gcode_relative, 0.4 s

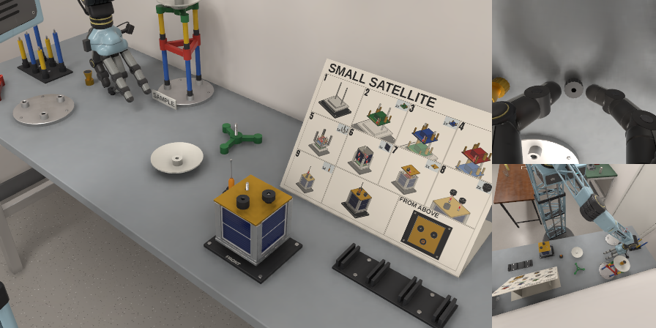R 800 310 34, 0 0 -100, -31 -95 0, 29, tips 0 -28 175, 30 123 159, 0 25 177, -30 123 159. Base. Camera -328 -623 774, 74 33 -59, 41 -91 0

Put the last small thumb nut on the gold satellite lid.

G91 G1 X0.2 Y-0.2 Z-7.7 A0.0 B0.0 C0.0 S31.1
M100 (thumb) 0.0 -1.9 0.3
M100 (index) 0.0 2.1 -1.3
M100 (middle) 0.0 3.1 1.5
M100 (ring) 0.0 1.2 -1.6
